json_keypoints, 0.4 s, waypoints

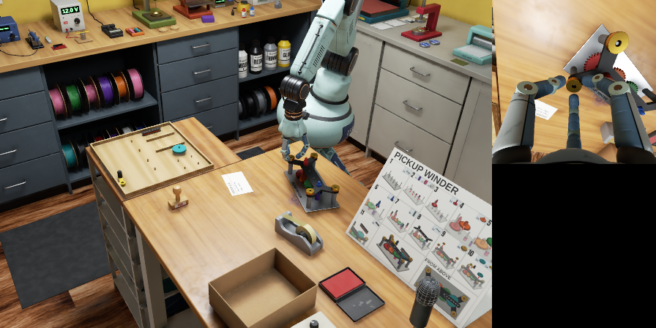R -17 -478 891, 2 0 -100, 81 -59 1, 30, tips 0 -23 146, 20 11 146, -20 11 146. Base. Camera 533 -1814 1824, -40 73 -56, 88 48 1
{"arm": {"points": [-18.5, -477.4, 1011.2, -36.8, -463.1, 890.8, 3.6, -492.3, 891.6], "thumb": [0.0, -23.0, 146.5], "index": [20.1, 11.4, 146.4], "middle": [-19.7, 11.1, 146.2]}, "base": [0.0, 0.0, 0.000]}

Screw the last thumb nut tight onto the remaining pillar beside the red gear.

{"arm": {"points": [-18.3, -478.6, 1011.0, -41.5, -484.7, 890.8, 7.0, -471.7, 891.2], "thumb": [0.0, -23.3, 146.6], "index": [20.2, 11.5, 146.3], "middle": [-19.5, 10.9, 146.1]}, "base": [-0.1, 0.1, 0.000]}
